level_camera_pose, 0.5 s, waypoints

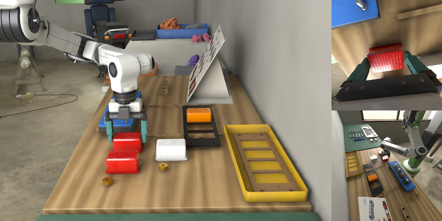R -131 493 1100, 0 100 0, 100 0 -2, 94. Base. Camera 533, -1 35 94, 100 3 0
R467623525500600500600500498094 B500500500

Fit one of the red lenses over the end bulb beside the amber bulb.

R467623525501600500600499498075
